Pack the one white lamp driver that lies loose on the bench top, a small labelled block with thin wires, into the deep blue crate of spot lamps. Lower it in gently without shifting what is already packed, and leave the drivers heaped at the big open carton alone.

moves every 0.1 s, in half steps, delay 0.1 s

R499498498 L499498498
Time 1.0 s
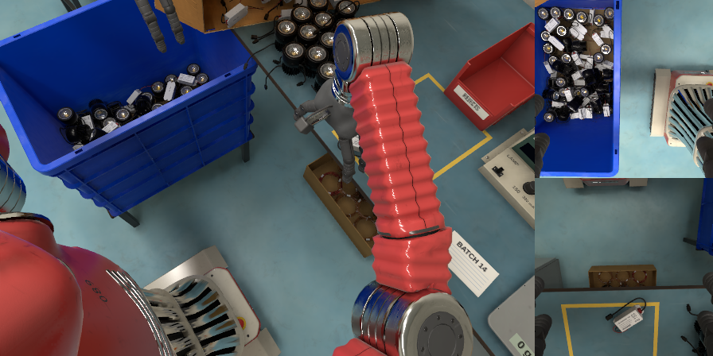C568 R533640323500600500444500583127t518426647i518574647m482574647r482426647e543606246 L450625380500600500556500417126t518574647i518426647m482426647r482574647e377602368

R499496498 L496506501501500497500
L492524507504500494500
L486544514509500488500
L482560521511500483500
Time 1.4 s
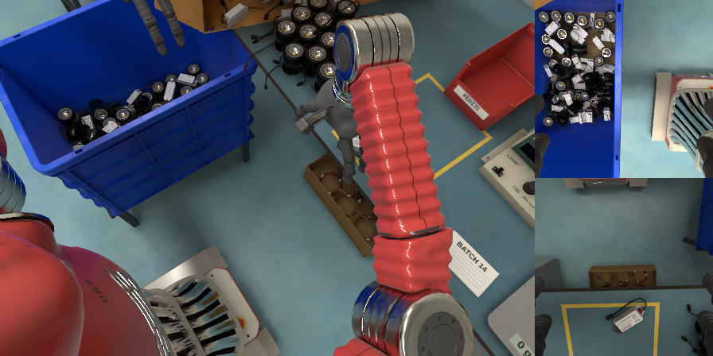C568 R533640323500600500444500583127t518426647i518574647m482574647r482426647e543606246 L449630381503600502556500417126t518574647i518426647m482426647r482574647e374601367

L480568522512498481500
L478572523512498481500
L478570521512500481500
L478570521512500481500
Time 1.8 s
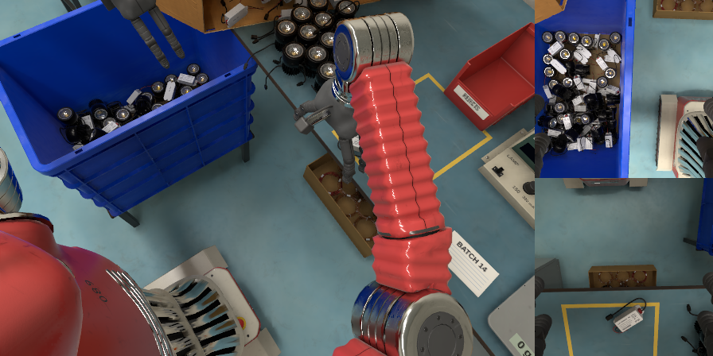C568 R533640323500600500444500583127t518426647i518574647m482574647r482426647e543606246 L445646386516598511556500417126t518574647i518426647m482426647r482574647e360598358

L478572523514498480500
L481572524515498482500e467488467
L482562519511500483500e477494477
L486546514508500486500e483494483
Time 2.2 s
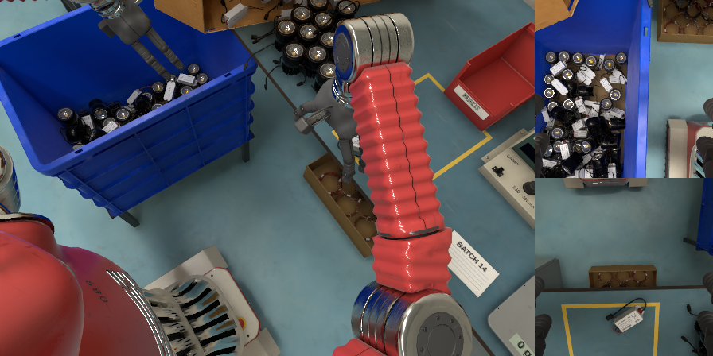C568 R533640323500600500444500583127t518426647i518574647m482574647r482426647e543607246 L441662391529594520557500418126t518574647i518426647m482426647r482574647e350593350

L488528509505500492500
hold
hold
hold
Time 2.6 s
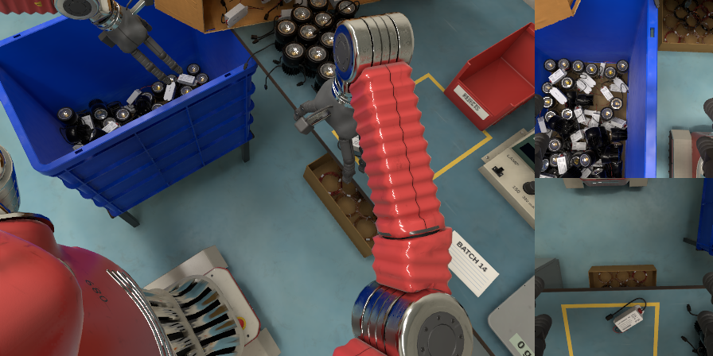C568 R533640323500600500444500583127t518426647i518574647m482574647r482426647e543606246 L440668393534591523557499418126t518574647i518426647m482426647r482574647e348592347

hold
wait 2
L500494500
hold
hold
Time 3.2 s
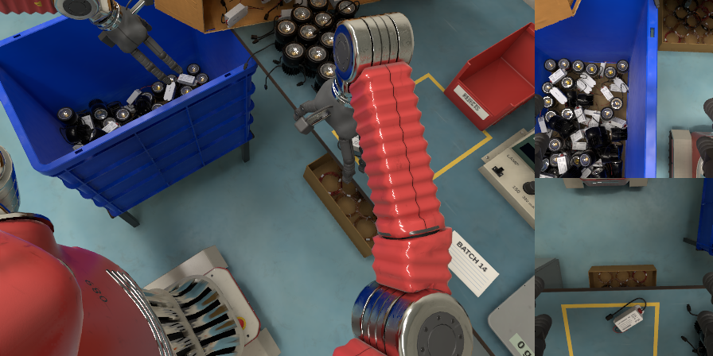C568 R533640323500600500444500583127t518426647i518574647m482574647r482426647e543606246 L440667393534591523557500418126t518574647i518426647m482426647r482574647e348592347

R499496498 L501496497
R507496485e515494484 L514494491500506500500
R517496466e532486465 L532494482499512503500t500498500i500502500m500502500r500498500
R531496446e547474442 L557492469499520504500t500495500i500505500m500505500r500495500
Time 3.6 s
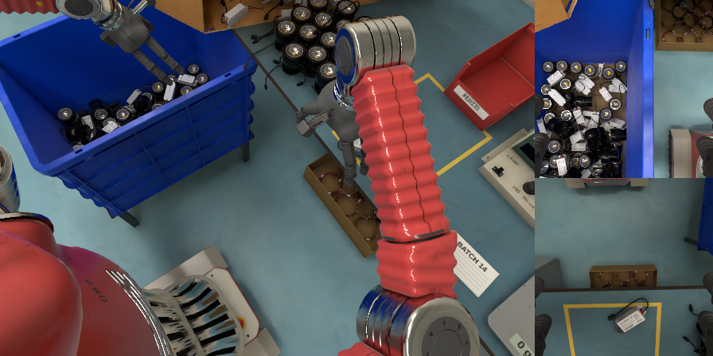C568 R534640321500600500444500583127t518426647i518574647m482574647r482426647e544606245 L442667392534592522554500416126t518574647i518426647m482426647r482574647e349593348

R539494432e556460424 L576492462498526507500t500492500i500508500m500508500r500492500
R544496422e555458412 L584492457499530509500t500490500i500510500m500510500r500490500
R546498417e549476412 L588490455498532507500t500490500i500510500m500510500r500490500
R548496415e541496415 L591492456498530507500t500492500i500510500m500510500r500490500
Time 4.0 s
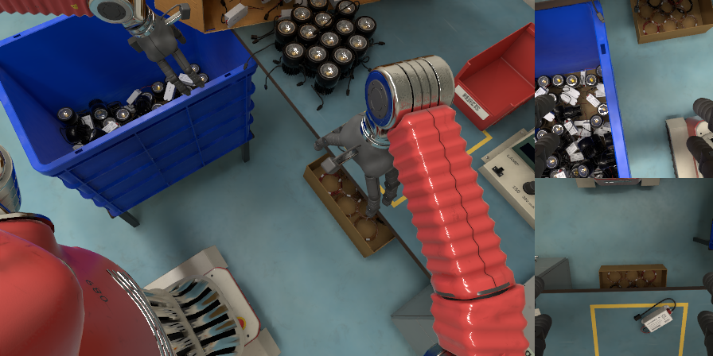C568 R543640306501600501444500583127t518426647i518574647m482574647r482426647e556599229 L459666384533594514536501407111t518563647i518437647m482437647r482563647e359599357

R551494411e536492410 L593494458498530507500t500494500i500510500m500510500r500490500
R550494414e529480411 L593494458500528506500t500495500i500511500m500511500r500489500
R548496415e524488413 L591494456499526504500t500494500i500511500m500511500r500489500
R548498415e519502412 L591496458498526505500t500493500i500511500m500511500r500489500
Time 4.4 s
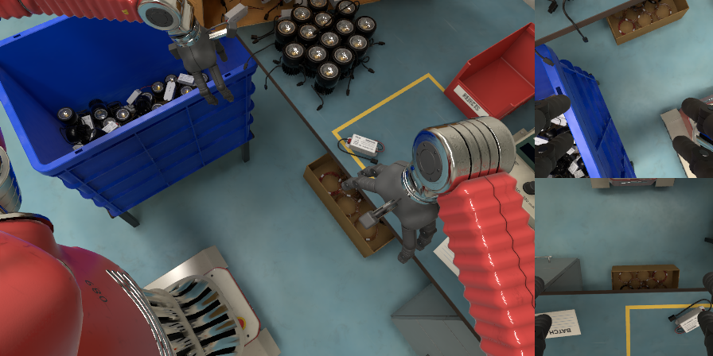C568 R554640287500600501444500583127t518426647i518574647m482574647r482426647e564596209 L480666374530595506514501401089t518555647i518449647m482449647r482551647e378608368

R548494415 L594496461499526504500t500492500i500511500m500511500r500489500
R546496417 L594500459499524504500t500492500i500505500m500505500r500495500
R543496425 L593496462499522504500t500492500i500504500m500504500r500496500
R532496442 L591498465499522504500t500492500e607512502
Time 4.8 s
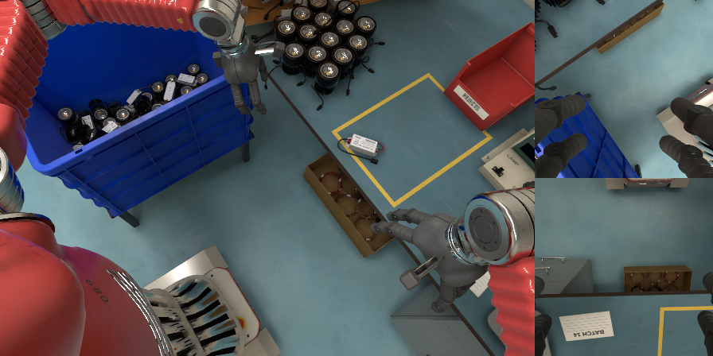C568 R565640269500600501444499583127t518426647i518574647m482574647r482426647e567597190 L501666365526597499495500400069t518545647i518460647m482460647r482540647e401615373

R523496458 L597500467499520504500t500496499i500513498m500513498r500488498e609508494
R511498479 L597502469501518502500t500500499i500501500m500501500r500499500
L597504467501518502500t500499500i500499500m500499500r500501500
L595504470501516502500i500495501m500495501
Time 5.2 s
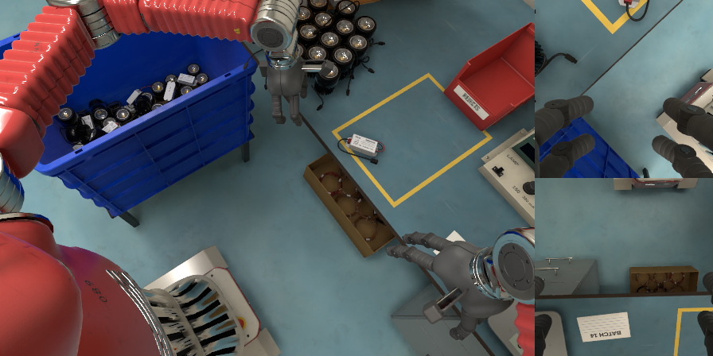C568 R569640261500600501444500583127t518426647i518574647m482574647r482426647e567597181 L522667358522597495480499402058t518540646i518466646m482466646r482535646e425617372

L600504470501514502500r500502500
L598504471502512499500
R497496499 L594506472502512499500
L589506476502510499500
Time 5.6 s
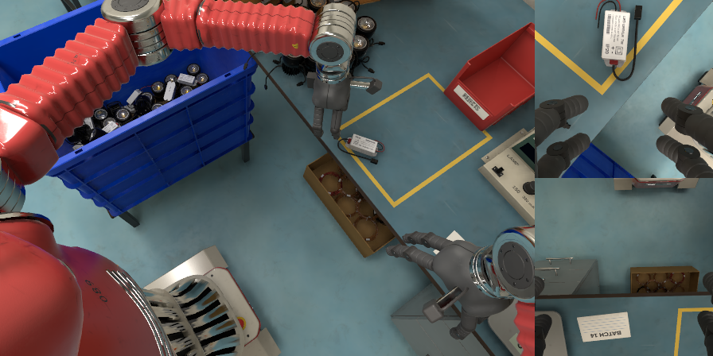C568 R569640261500600500444500583127t518426647i518574647m482574647r482426647e567597181 L544669352520598492469499405060t518538647i518462647m482462647r482537646e448618365

L585508477502506499500
L567506484501504497500
L545502490
L522498496
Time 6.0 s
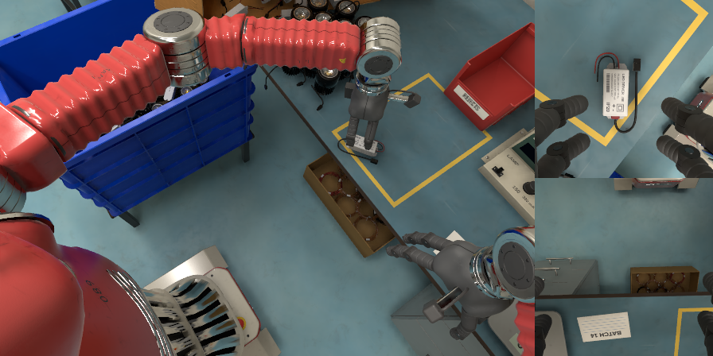C568 R569640261500600500444500583127t518426647i518574647m482574647r482426647e567597181 L561671347519598492465499406060t518538647i518462647m482462647r482537646e466617354

hold
hold
hold
hold
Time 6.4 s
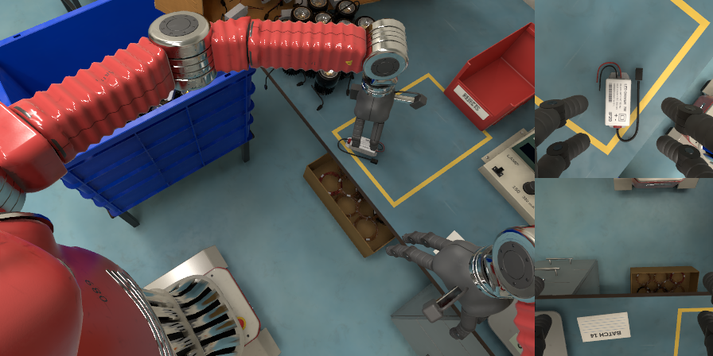C568 R569640261500600500444500583127t518426647i518574647m482574647r482426647e567597181 L563671347520598492465499406060t518538647i518462647m482462647r482537646e469617352

hold
R497494499
hold
hold
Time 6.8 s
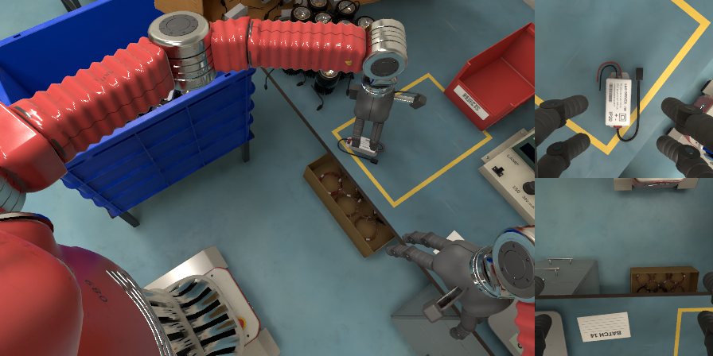C568 R569640261500600500444500583127t518426647i518574647m482574647r482426647e567597181 L562671347520598492465500406060t518538647i518462647m482462647r482537646e469617352

hold
L502512499t500499500i500502500m500502500r500498500
L504528501500502500500t500495500i500508499m500508499r500493500
R499498498 L506546500t500499500i500501500m500501500r500499500
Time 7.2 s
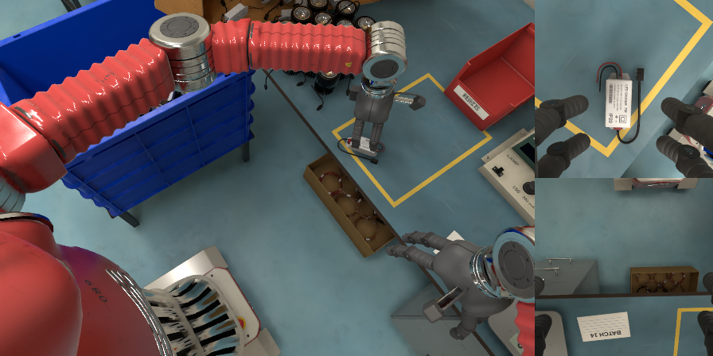C568 R569639261500600500444500583127t518426647i518574647m482574647r482426647e567597181 L563673347520598492465499406058t518538647i518463647m482463647r482537646e469618351

L506556500t500499500i500499500m500499500
L502556499503500501500
L500546500r500501500
L500532500
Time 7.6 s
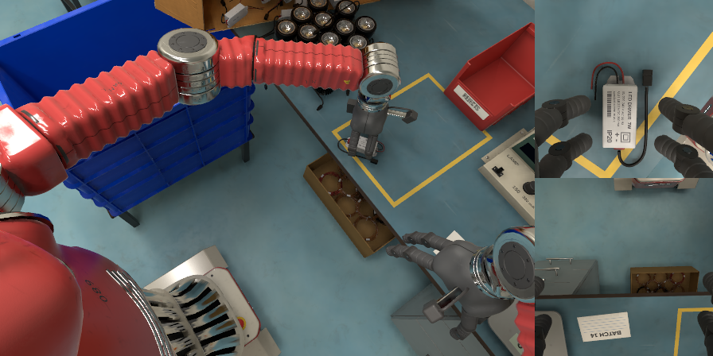C568 R569640261500600500444500583127t518426647i518574647m482574647r482426647e567597181 L564685347519598493464500407056t518536647i518464647m482464647r482536646e471623348

L499522498
L499508498
hold
hold
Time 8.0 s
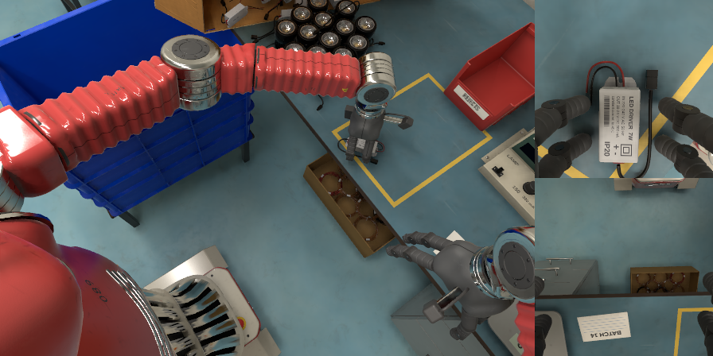C568 R569640261500600500444500583127t518426647i518574647m482574647r482426647e567597181 L564690347519598493464500407056t518536647i518464647m482464647r482536646e471625347

Lt500496500i500504500m500504500r500497500
Lt500495500i500505500m500505500r500495500
Lt500495500i500505500m500505500
Lt500495500i500505500m500505500r500495500
Lt500495500i500505500m500505500r500495500
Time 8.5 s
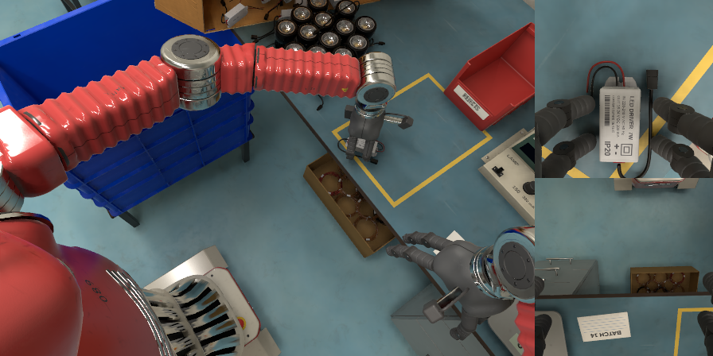C568 R569640261500600500444500583127t518426647i518574647m482574647r482426647e567597181 L564690348519598493464500407046t518531647i518469647m482469647r482532647e471625347

Lt500495500i500505500m500505500r500495500
Lt500495500i500505500m500505500r500495500
Lt500495500i500505500m500505500r500495500
Lt500495500i500506500m500506500r500495500
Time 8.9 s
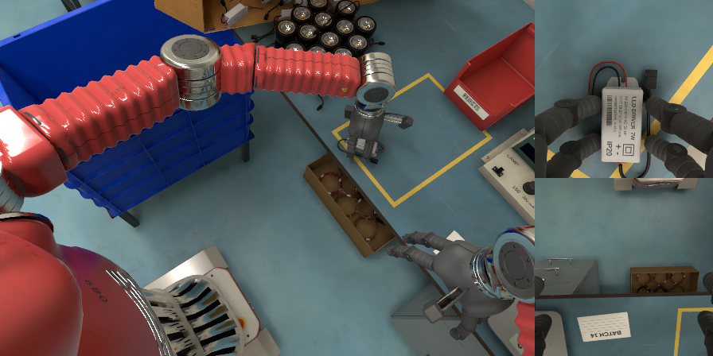C568 R569640261500600500444500583127t518426647i518574647m482574647r482426647e567597181 L564690348519598493464500407034t518524647i518474647m482474647r482526647e471625347

Lt500495500i500506500m500506500r500495500
Lt500500499i500501500m500501500r500495500
Lt500494498i500509497m500509497r500493498
Lt500485494i500520492m500520492r500481493
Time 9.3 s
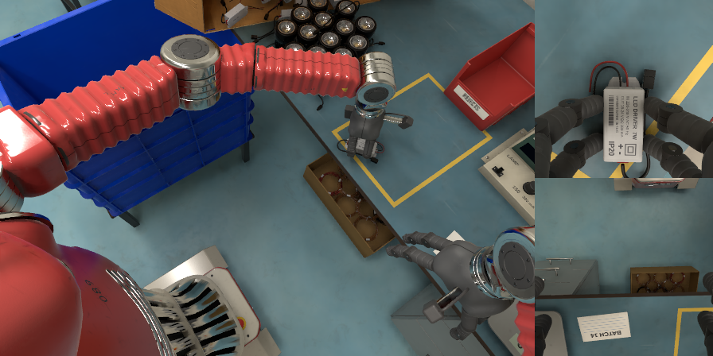C568 R569640261500600500444500583127t518426647i518574647m482574647r482426647e567597181 L564689348519598493464500407031t518523647i518476647m482476647r482523647e471625347

Lt500478492i500530487m500530487r500471488
L499490498t500477491i500531486m500531486r500470486
L499474498
L496452499r500471487
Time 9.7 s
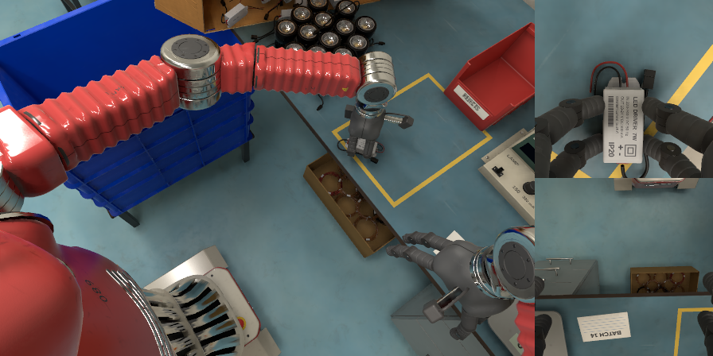C568 R569640261500600500444500583127t518426647i518574647m482574647r482426647e567597181 L564689347519598493464500407027t518521646i518478646m482478646r482521646e471625347

L489434498
L481424494
L472426489
L469436486
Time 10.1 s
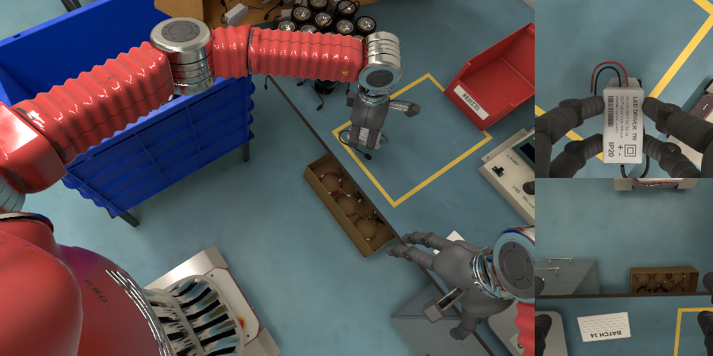C568 R569640261500600500444500583127t518426647i518574647m482574647r482426647e567597181 L561675347519598493464501407027t518521646i518478646m482478646r482521646e469620351

L472456489
L483472494
hold
L497494499
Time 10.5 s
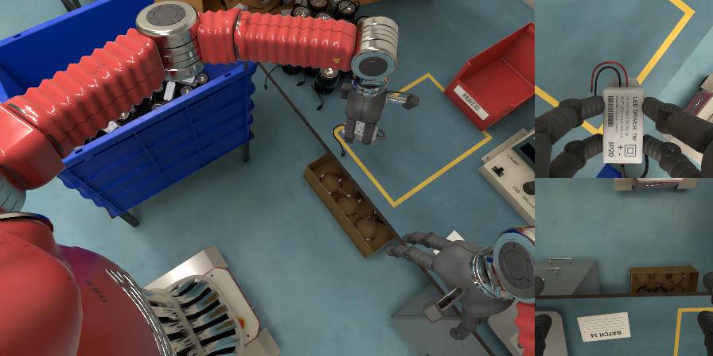C568 R569640261500600500444500583127t518426647i518574647m482574647r482426647e567597181 L557667345519598493464500407027t518521646i518478646m482478646r482521646e464616356

hold
hold
hold
hold
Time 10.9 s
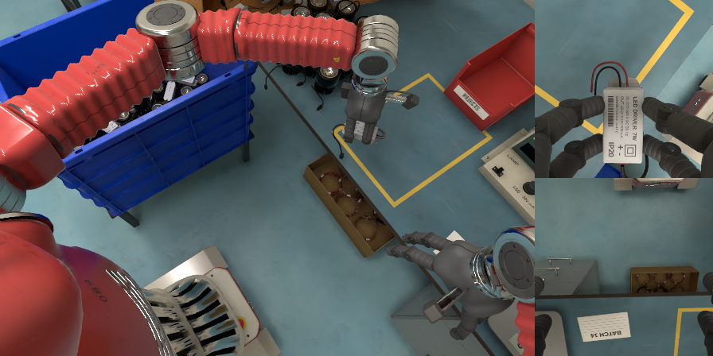C568 R569640261500600500444500583127t518426647i518574647m482574647r482426647e567597181 L557667345519598493464500407027t518521646i518478646m482478646r482521646e464616356

hold
L482486504503496501500
L464476513507492502500
L441466526513486500500
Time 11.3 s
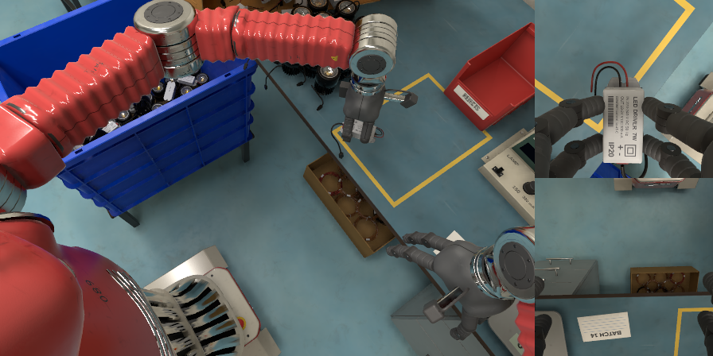C568 R569640261500600500444500583127t518426647i518574647m482574647r482426647e567597181 L554665346519598495466501406027t518521646i518478646m482478646r482521646e463615357

L423464534515480501500
L410466539513478502500
L402468542511478502500
L402476542510480503500
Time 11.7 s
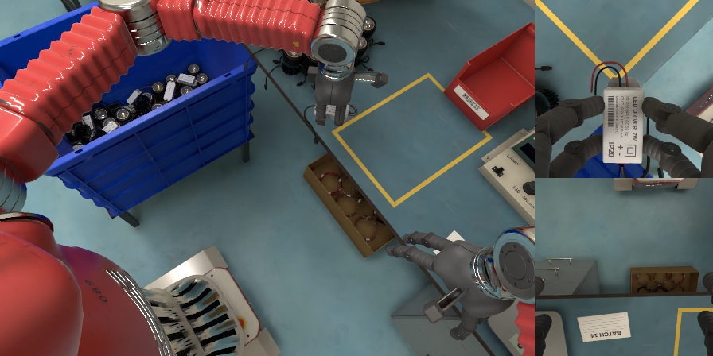C568 R569640261500600500444500583127t518426647i518574647m482574647r482426647e567597181 L537658354518598508480511403027t518521646i518478646m482478646r482521646e449612365

L399482545510480503500
L402486546507482502500
L402490546506482500500
L400494547504482501500
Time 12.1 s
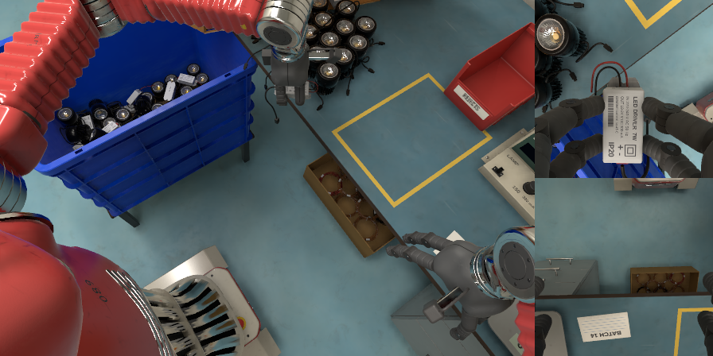C568 R569640261500600500444500583127t518426647i518574647m482574647r482426647e567597181 L516655364516597517494518402027t518521646i518478646m482478646r482521646e430610372

L400498547504482501500
L400502547504484499500
L403506544502484499500
L399508545500484500500
